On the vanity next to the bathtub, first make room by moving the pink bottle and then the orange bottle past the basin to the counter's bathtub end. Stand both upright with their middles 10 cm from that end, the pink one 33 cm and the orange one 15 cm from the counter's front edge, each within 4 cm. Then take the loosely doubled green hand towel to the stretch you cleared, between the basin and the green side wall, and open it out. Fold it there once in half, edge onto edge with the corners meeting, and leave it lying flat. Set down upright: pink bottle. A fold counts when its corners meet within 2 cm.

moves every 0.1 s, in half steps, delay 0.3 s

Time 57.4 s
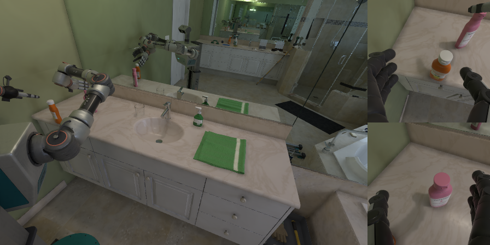C535 R311635536483556581598500521126t500425645i523574647m500574647r477574647e398593459 L256636491514556582599500483101t500561645i523441646m500441646r477441646e196597378

hold
hold
hold
hold
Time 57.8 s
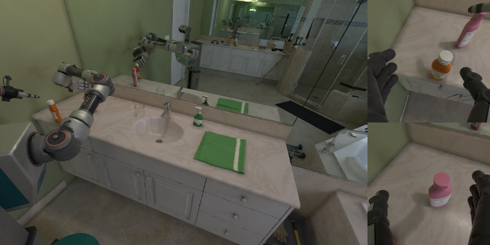C535 R311635536483556581598500521126t500425645i523574647m500574647r477574647e398593459 L256636491514556582599500483101t500561645i523441646m500441646r477441646e196597378

hold
hold
hold
hold
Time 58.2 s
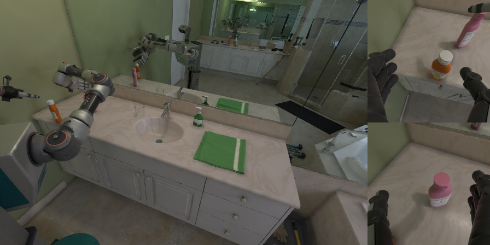C535 R311635536483556581598500521126t500425645i523574647m500574647r477574647e398593459 L256636491514556582599500483101t500561645i523441646m500441646r477441646e196597378

hold
hold
hold
hold
